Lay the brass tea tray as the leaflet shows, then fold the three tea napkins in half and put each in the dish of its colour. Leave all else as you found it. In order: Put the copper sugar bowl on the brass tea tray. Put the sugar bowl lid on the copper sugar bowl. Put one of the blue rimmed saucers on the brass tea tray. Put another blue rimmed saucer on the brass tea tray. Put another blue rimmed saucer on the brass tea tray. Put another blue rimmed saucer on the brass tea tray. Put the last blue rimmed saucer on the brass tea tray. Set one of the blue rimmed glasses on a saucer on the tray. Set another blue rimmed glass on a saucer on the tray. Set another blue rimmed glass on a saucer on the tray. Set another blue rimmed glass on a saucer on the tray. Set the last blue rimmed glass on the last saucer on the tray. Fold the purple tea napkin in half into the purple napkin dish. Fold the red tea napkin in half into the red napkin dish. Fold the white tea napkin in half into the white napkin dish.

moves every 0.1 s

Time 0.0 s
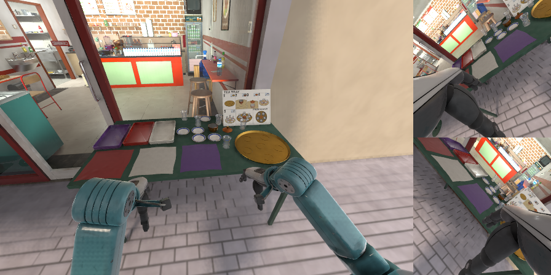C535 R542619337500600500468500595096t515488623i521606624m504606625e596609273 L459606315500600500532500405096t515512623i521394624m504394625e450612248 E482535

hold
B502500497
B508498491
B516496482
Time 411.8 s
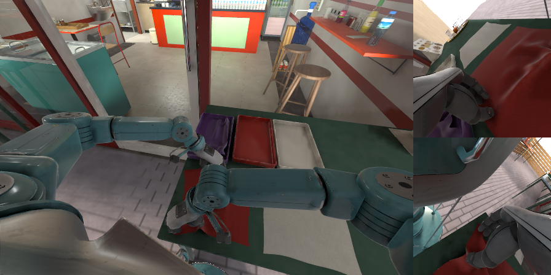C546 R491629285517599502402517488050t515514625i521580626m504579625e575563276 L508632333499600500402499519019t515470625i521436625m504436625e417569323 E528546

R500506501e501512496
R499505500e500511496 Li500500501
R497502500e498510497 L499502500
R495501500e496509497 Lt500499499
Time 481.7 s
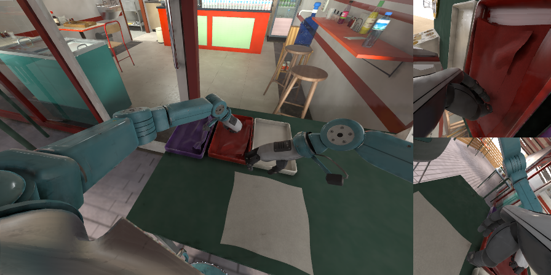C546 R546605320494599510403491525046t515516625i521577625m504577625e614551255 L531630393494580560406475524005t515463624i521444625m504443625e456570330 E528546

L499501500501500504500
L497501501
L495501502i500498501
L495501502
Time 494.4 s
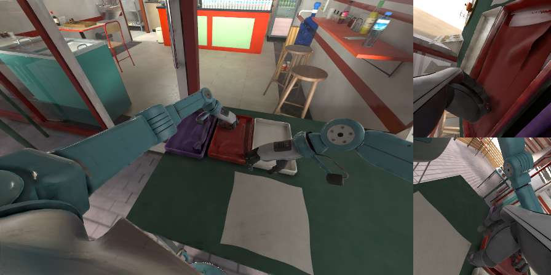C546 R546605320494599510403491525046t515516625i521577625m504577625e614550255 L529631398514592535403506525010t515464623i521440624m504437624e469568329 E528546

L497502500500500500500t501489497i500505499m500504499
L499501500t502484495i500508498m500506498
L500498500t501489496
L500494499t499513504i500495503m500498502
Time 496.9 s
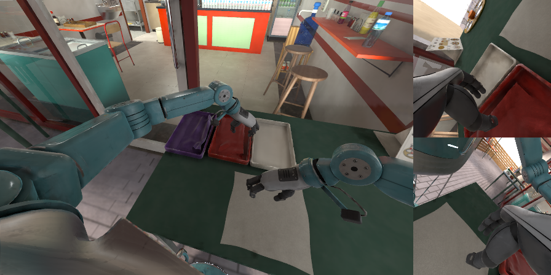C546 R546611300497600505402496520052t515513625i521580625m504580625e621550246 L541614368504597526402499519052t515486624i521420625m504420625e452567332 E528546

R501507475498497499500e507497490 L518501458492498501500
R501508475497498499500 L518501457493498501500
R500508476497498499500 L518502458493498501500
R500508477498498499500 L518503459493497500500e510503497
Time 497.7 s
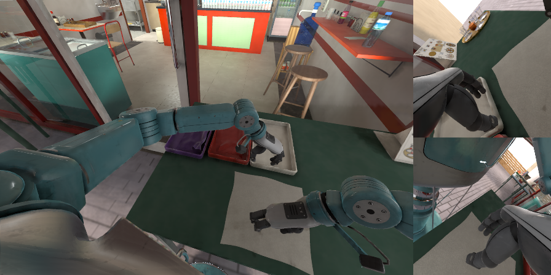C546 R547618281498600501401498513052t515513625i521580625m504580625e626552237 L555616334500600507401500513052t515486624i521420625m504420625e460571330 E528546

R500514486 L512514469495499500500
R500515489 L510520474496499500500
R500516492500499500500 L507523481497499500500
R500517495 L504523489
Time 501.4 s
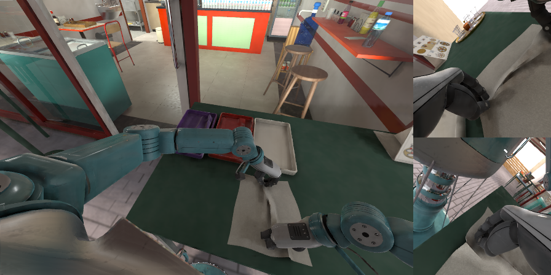C546 R553632275499600500401499511000t515550619i522556624m505555622e627558231 L555632322502600500401502511000t516456621i522441624m505442623e459581325 E528546

Ri498483493 Li498519493
Rt500492505i500504501m499500503 Li498519492m500507497
Ri501504501 Lt503477489
Rt500494504m500499502 Li497519492m500507497
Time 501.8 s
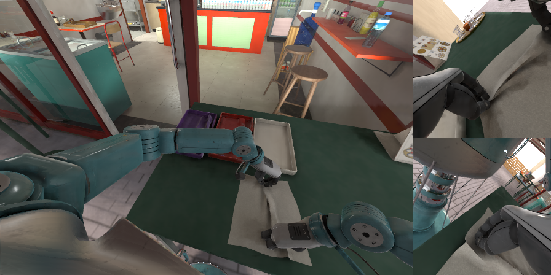C546 R553632275499600500401499511000t515545623i521557624m504554624e627558231 L555632322502600500401502511000t516456622i522442625m505443624e459581325 E528546

Rt500499502m500496501 Lt503477488
R501503500t500501501 Li499520492
Rt500502501m500495501 Lt505477488m500507497
Rt501504498i500497499m500498499
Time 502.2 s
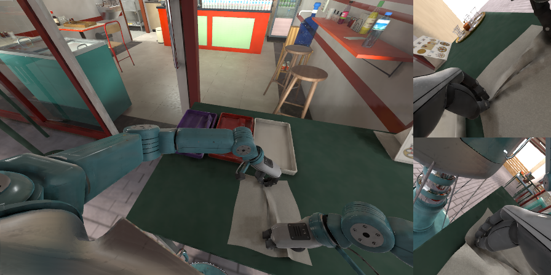C546 R553632275499600500401499511000t515545625i521560625m504552626e627558231 L555632322502600500401502511000t515454622i523442625m504443624e459581325 E528546

Rt502517492i499488496m501494496
Rt504529486i499479492m501488494 Lm500508497
Rt504530485i499479491m501488494
Rt504526487 Lm501508497
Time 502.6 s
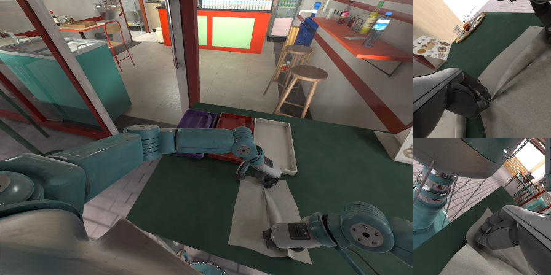C546 R553632275499600500401499511000t515553622i522557625m504547624e627558231 L555632322502600500401502511000t515453621i525444625m503443624e459581325 E528546

Ri498480491m501492496 Lt504478489
Rt504525486
hold
R501501502500500499500t504524487i501480491m500494496 Li494519492
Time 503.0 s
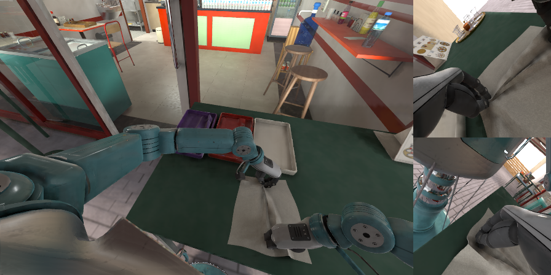C546 R553632274499600500401499511000t515552623i519558625m505546624e627558231 L555632322502600500401502511000t515452621i525443625m504443624e459581325 E528546

R501495502500500497500t502511494i501486495m500500498 Lm500509496
R502488501500500496500t501494500i502494499m500507501 Li496520491
R507482499500500495500t501484501i501504500m499514502
R517482497499500493500t500486502i500499500m500509502
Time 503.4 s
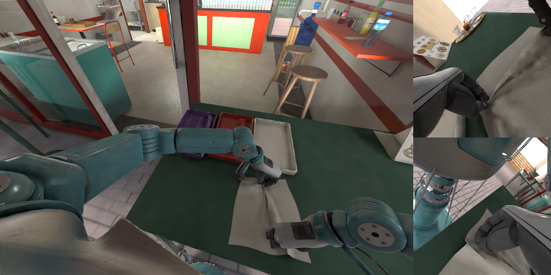C546 R555627274505600500401505511000t516545622i521558625m504553624e628554231 L555632322502600500401502511000t512453621i521443625m504442625e459581325 E528546

R529486495499500491500t499483502i500505500m500512502 Lt507478488
R537493493498500491500t499484501i500509500m500512500
R539501492498500492500m500510501e506489480
R534508493499500493500e504493484
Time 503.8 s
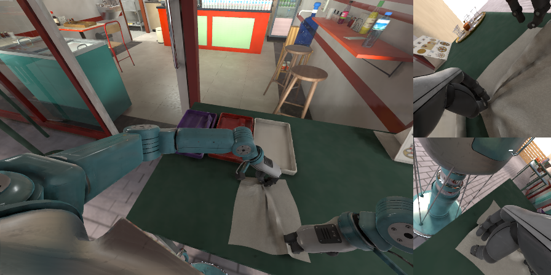C546 R571625271517599498402517511024t515528624i521567625m504566625e631549224 L555632323502600500401502511000t512453621i521443625m504442625e459581325 E528546

R523511495499500495500
R514513497499500497500m500501500
R506511499
R501509500
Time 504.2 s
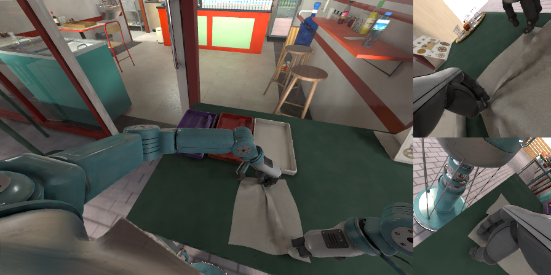C546 R576630270520598498403520510027t515526624i521568625m504568626e631550221 L555632323502600500401502511000t512453621i521443625m504442625e459581325 E528546

R500507500
R501505501
R503502501
R505501501
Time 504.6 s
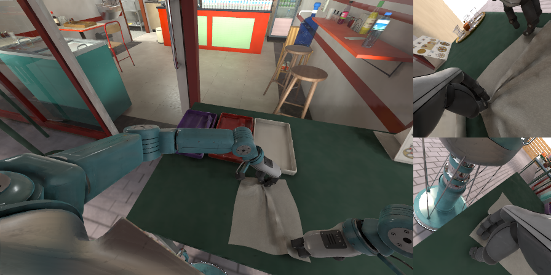C546 R576631270520598498403520510027t515526624i521568625m504568625e631551222 L555632323502600500401502511000t512453621i521443625m504442625e459581325 E528546

R507501501
R508501501
R508501502
R508501501
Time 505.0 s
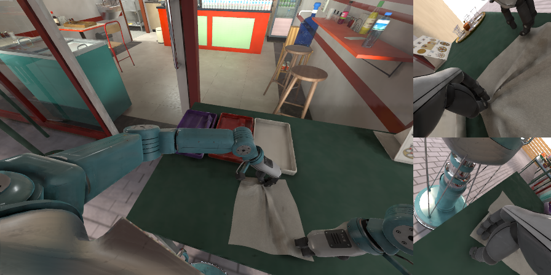C546 R579631271520598498403520510027t515526624i521569625m504568625e632550220 L555632323502600500401502511000t512453621i521443625m504442625e459581325 E528546

R508501501i500498500
R508502501
R508501501
R509501501
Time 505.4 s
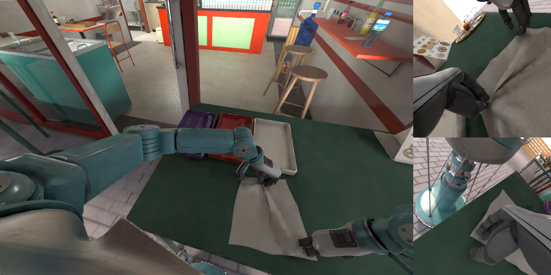C546 R582631271520598498403520510027t515526624i521568626m504568625e632550219 L555632323502600500401502511000t512453621i521443625m504442625e459581325 E528546

R508501501i500497500
R506500501
R504495501
R501490501500500500500t500496501i500503500m500504500
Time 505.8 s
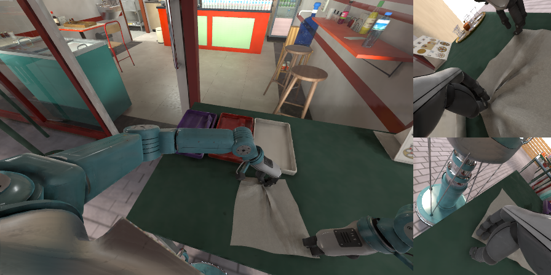C546 R584630271520598498403520510026t515526624i521566626m504568625e632550218 L555632323502600500401502511000t512453621i521443625m504442625e459581325 E528546

R495486501501500503500i500505500
R486486503501500506500t500496500i500505500m500504500
R474489506501500507500t500494500i500507500m500506500
R463493507500500508500t500498500i500503500m500502500e497501517
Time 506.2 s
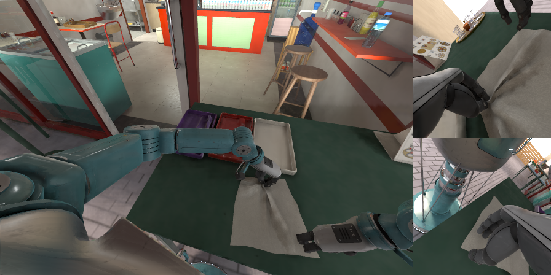C546 R576625273512599499401512511039t515520625i521573626m504574625e632549218 L555632323502600500401502511000t512453621i521443625m504442625e459581325 E528546

R459497507500500508500t500493500i500507500m500507500e496503521
R461499507501500507500t501498500i500502500m500502500e495506521
R467502506501500507500t501493500i500507500m500507500e495509517
R474502505501500506500t500492500i500507500m500507500
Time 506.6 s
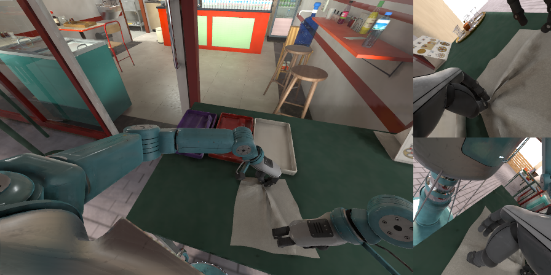C546 R561625275502600499401502511049t515515625i521579626m504579626e630551226 L555632322502600500401502511000t512453621i521443625m504442625e459581325 E528546

R482502503501500505500t500493500
R489501502
hold
hold
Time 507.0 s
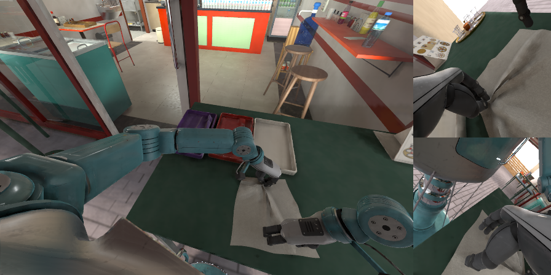C546 R557625275499600500401499511059t515510625i521584626m504584626e629553229 L555632323502600500401502511000t512453621i521443625m504442625e459581325 E528546

hold
R499507502
R498512504
R498514504
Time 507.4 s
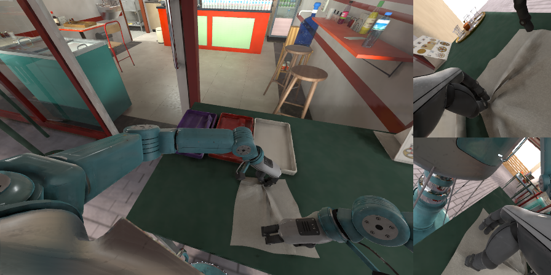C546 R556628276499600500401499511059t515510625i521584626m504584626e628554230 L555632323502600500401502511000t512453621i521443625m504442625e459581325 E528546

R498513503
R499511502
R500509501
R500506500
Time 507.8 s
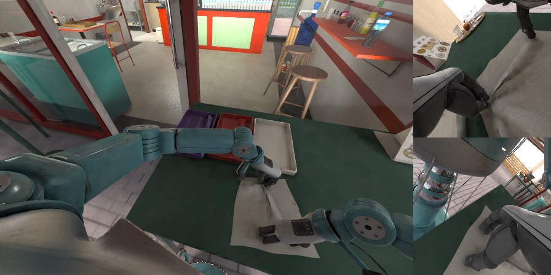C546 R556632277499600500401499511059t515510625i521584626m504584625e627557231 L555632323502600500401502511000t512453621i521443625m504442625e459581325 E528546

R500505500
hold
hold
R502504500500500501500t500503500i500498500m500498500
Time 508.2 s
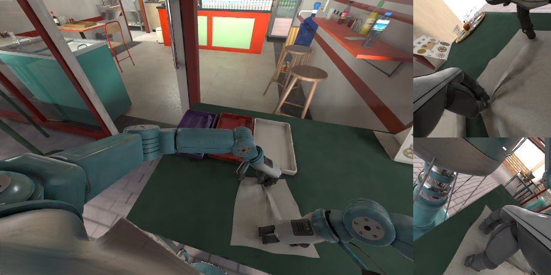C546 R556632277499600500401499511060t515509624i521584626m504584625e627557231 L555632323502600500401502511000t512453621i521443625m504442625e459581325 E528546

R503504500t500509500i500496500m500497500
R504504500t501521498i500488499m500493499
R504504500t502532494i499481497m500489498
R503504500t502535492i499480496m500488498
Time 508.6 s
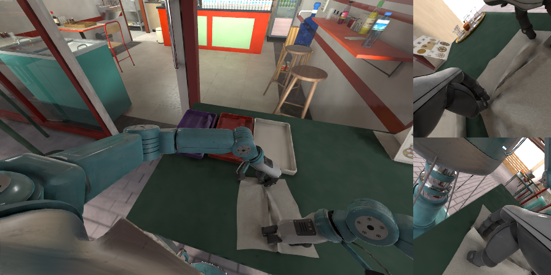C546 R557633277500600500401500511032t516525623i521569624m504575624e628557230 L555632323502600500401502511000t512453621i521443625m504442625e459581325 E528546

R501504499t502533491i499483496m500488498
R502502499t501515495i500490498m500490499
R504501499t500502500i500496500
R504501500t499494503i500501501m500498501
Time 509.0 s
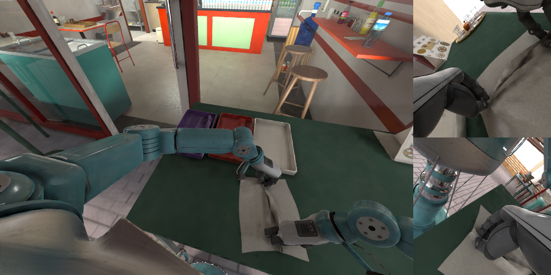C546 R558633277498600500401498511003t517545618i520560623m504565623e628557229 L555632323502600500401502511000t512453621i521443625m504442625e459581325 E528546

R503501500t498486505i501505502m500502502
R504501500t498481505i501508502m500504502
R504502500t499484504i501508502m500504502
R503502500t499488503i501508502m500504502
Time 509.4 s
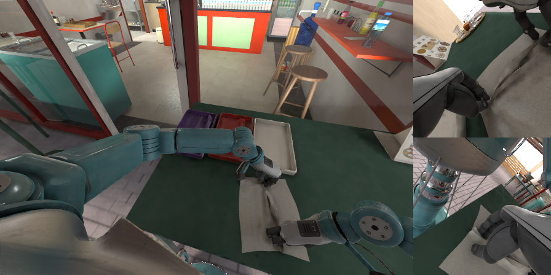C546 R559633277498600501401498511020t515532623i521566624m504568625e628557228 L555632323502600500401502511000t512453621i521443625m504442625e459581325 E528546

R502502500t500489503i500507502
R501500500t500489502
R501498500t500489502
R500498500t500490501i500503500
